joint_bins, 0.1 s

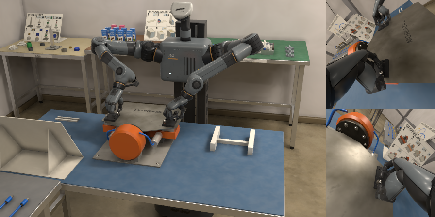R joints 65 92 -76 135 49 -67 87, 532 -262 122, -2 -1 -100, 96 -26 -1, 9, tips 17 28 107, 25 63 109, 6 43 72, -13 40 64. L joints 108 68 -112 122 95 -25 9, 530 54 123, 1 0 -100, -47 88 0, 9, tips 17 -28 108, 25 -64 109, 6 -44 73, -13 -40 65. Torso joints 588. Base. Camera 2228 515 990, -87 -27 -41, -28 96 -3

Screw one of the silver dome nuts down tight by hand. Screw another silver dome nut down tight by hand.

127 132 128 126 134 146 105 22 128 128 128 128 128 128 128 128 128 128 128 128 114 132 140 133 92 112 176 24 128 128 128 128 128 128 128 128 128 128 128 129 129 128 128 128
